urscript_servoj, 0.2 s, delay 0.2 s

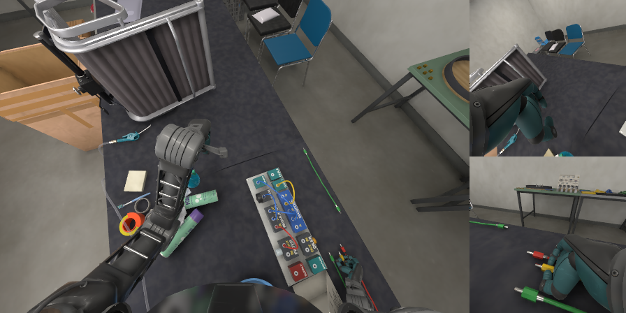R joints -47 8 32 64 -19 21 94, 22 -557 -2, 47 16 -87, 33 -95 0, 3, tips 18 34 104, 19 60 106, 6 43 73, -10 40 65. L joints 20 1 -27 131 -7 -115 23, 450 91 479, 0 0 -100, -100 0 0, 11, tips 18 -28 106, 18 -65 107, 6 -43 75, -10 -41 66. Torso joints 568. Base. Head 0 69. Camera 216 0 956, 36 0 -93, 0 -100 0
servoj([-0.8186, 0.1373, 0.5616, 1.1171, -0.3307, 0.3588, 1.6444]) # right
rq_move(247) # right
set_thumb([0.018, 0.034, 0.104]) # right
set_index([0.019, 0.060, 0.106]) # right
set_middle([0.006, 0.043, 0.073]) # right
set_ring([-0.010, 0.040, 0.065]) # right
servoj([0.3516, 0.0217, -0.4750, 2.2839, -0.1259, -2.0088, 0.4083]) # left
rq_move(226) # left
set_thumb([0.018, -0.028, 0.106]) # left
set_index([0.018, -0.065, 0.107]) # left
set_middle([0.006, -0.043, 0.075]) # left
set_ring([-0.010, -0.041, 0.066]) # left
set_torso([0.568])
set_base([0.000, 0.000, 0.0000])
set_head([0.0004, 1.1998])

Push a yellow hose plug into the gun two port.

servoj([-0.8079, 0.1374, 0.5587, 1.1022, -0.3319, 0.3634, 1.6402]) # right
rq_move(255) # right
set_thumb([0.018, 0.039, 0.103]) # right
set_index([0.020, 0.053, 0.103]) # right
set_middle([0.006, 0.043, 0.070]) # right
set_ring([-0.010, 0.040, 0.061]) # right
servoj([0.3523, 0.0224, -0.4736, 2.2838, -0.1250, -2.0089, 0.4071]) # left
rq_move(225) # left
set_thumb([0.017, -0.028, 0.106]) # left
set_base([0.000, 0.000, -0.0002])
